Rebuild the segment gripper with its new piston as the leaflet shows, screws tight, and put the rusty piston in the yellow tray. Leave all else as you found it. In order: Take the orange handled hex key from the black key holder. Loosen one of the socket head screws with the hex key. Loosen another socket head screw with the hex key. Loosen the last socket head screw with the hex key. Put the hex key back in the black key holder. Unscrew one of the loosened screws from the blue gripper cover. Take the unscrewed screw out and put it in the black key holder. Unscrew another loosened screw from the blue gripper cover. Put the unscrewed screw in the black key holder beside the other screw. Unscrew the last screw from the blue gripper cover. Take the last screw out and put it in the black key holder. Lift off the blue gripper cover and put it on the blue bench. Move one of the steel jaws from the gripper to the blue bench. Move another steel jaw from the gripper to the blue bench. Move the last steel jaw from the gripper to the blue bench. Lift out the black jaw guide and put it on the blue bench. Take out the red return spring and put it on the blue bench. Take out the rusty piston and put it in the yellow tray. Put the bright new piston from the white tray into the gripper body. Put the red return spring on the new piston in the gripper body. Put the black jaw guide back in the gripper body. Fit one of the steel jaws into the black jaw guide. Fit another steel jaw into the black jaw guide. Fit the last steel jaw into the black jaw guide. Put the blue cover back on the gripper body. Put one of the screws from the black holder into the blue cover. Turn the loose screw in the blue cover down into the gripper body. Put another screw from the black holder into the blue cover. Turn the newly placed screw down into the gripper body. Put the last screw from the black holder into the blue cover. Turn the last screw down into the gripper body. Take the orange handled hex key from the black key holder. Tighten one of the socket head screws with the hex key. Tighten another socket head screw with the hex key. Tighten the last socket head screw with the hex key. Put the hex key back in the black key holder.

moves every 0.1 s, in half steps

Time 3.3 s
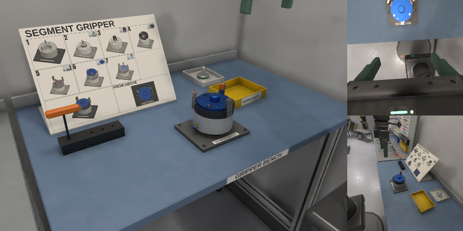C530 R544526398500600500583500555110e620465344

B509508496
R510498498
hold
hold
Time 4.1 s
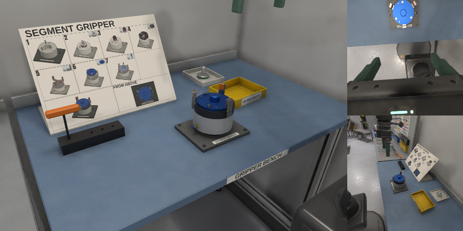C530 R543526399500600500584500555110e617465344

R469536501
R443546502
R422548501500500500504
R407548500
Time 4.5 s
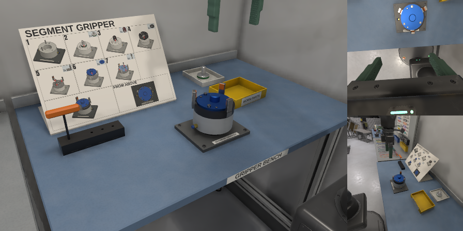C530 R529536399501600500584499555104e608464349

R401546500
R400544501
R398542500
R398538500500502503500
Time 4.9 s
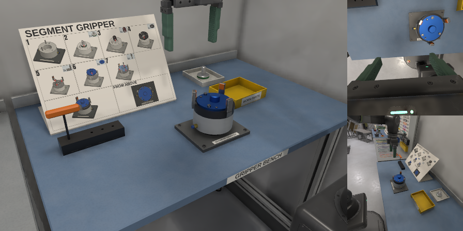C530 R507545399501600500584499555104e589466355

R401536500
R401534500
R401534500
R401536500
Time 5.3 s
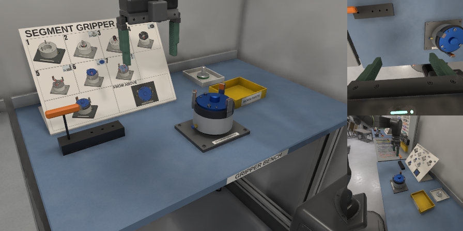C530 R488552399501600500584499554104e569472360

R404538500
R404536503
R402536504
R401538503
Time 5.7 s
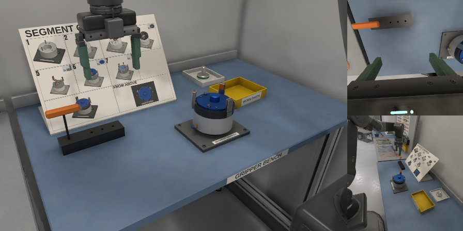C530 R464562399501600500584499554104e549482363

R401540500
R404540500
R408542498
R414546498
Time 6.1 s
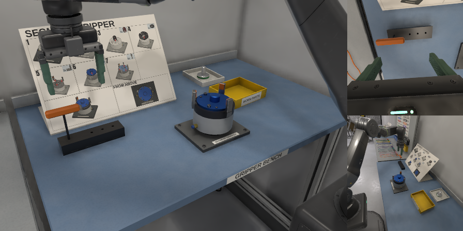C530 R443571399501600500584499554104e530498365

R424550499
R449548501
R477540503
R496520502
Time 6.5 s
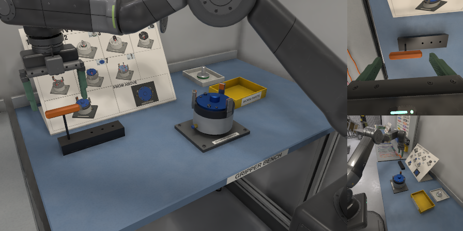C530 R433581399500600500584500554104e519512366

hold
hold
R503498500
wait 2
R506496500
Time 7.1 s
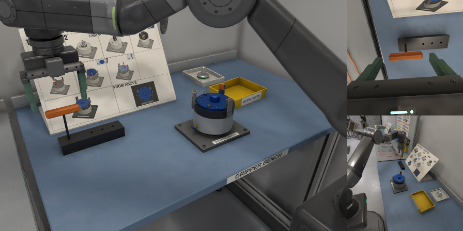C530 R433581399500600500584500554104e519512366

hold
hold
hold
R504512498
R504530498
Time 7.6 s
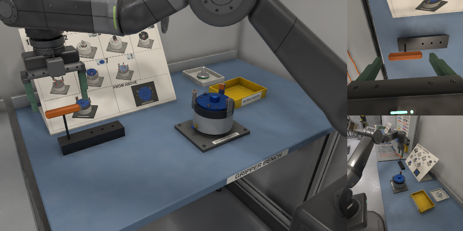C530 R433581399500600500584500554104e520512366

R503542497500502500500
R503544497
R503536500
R503526500
